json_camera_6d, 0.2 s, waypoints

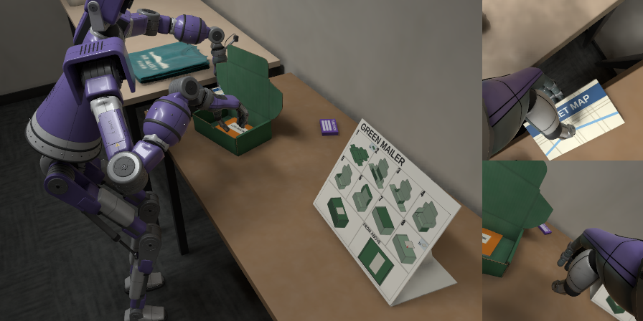R -26 -112 1645, 26 74 62, 87 -45 18, 28, tips 15 26 125, 21 68 125, 4 68 125, -12 68 122. L -45 -323 2274, 36 90 -24, 21 -33 -92, 44, tips 15 -17 125, 21 -76 125, 4 -76 125, -12 -77 122. Base. Camera 1818, -7 -82 -57
{"right": {"position": [-0.026, -0.112, 1.645], "rotation": [-0.412, -0.495, 0.765, 0.874, -0.452, 0.178], "gripper": 0.028, "thumb": [0.015, 0.026, 0.125], "index": [0.021, 0.068, 0.125], "middle": [0.004, 0.068, 0.125], "ring": [-0.012, 0.068, 0.122]}, "left": {"position": [-0.045, -0.323, 2.274], "rotation": [0.908, -0.285, 0.308, 0.210, -0.326, -0.922], "gripper": 0.044, "thumb": [0.015, -0.017, 0.125], "index": [0.021, -0.076, 0.125], "middle": [0.004, -0.076, 0.125], "ring": [-0.012, -0.077, 0.122]}, "base": [0.000, 0.000, 0.000]}

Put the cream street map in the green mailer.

{"right": {"position": [-0.026, -0.112, 1.645], "rotation": [-0.412, -0.495, 0.765, 0.874, -0.453, 0.178], "gripper": 0.028, "thumb": [0.015, 0.026, 0.125], "index": [0.021, 0.068, 0.126], "middle": [0.004, 0.069, 0.126], "ring": [-0.012, 0.068, 0.122]}, "left": {"position": [-0.045, -0.323, 2.274], "rotation": [0.908, -0.285, 0.308, 0.211, -0.325, -0.922], "gripper": 0.034, "thumb": [0.015, -0.023, 0.125], "index": [0.021, -0.072, 0.125], "middle": [0.004, -0.072, 0.125], "ring": [-0.013, -0.072, 0.122]}, "base": [0.000, 0.000, 0.000]}
